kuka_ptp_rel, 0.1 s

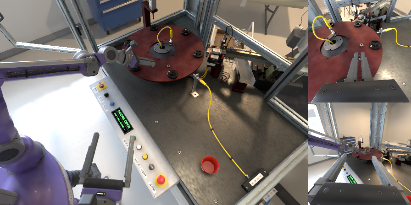R joints 39 -24 99 90 93 92, 337 -158 430, 59 80 -7, 79 -59 -14, 80. L joints 7 21 113 29 31 145, 677 206 211, 82 -15 -56, -18 -98 0, 8. Torso joints 297. Camera 353 -355 849, 26 47 -84, 83 -55 -4

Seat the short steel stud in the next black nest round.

R: PTP_REL {A1 0.07, A2 -0.05, A3 -0.02, A4 0.02, A5 0.07, A6 -0.01}
L: PTP_REL {A1 -1.63, A2 1.62, A3 -1.31, A4 -0.89, A5 -0.47, A6 0.84}
L: GRIP(0.0)
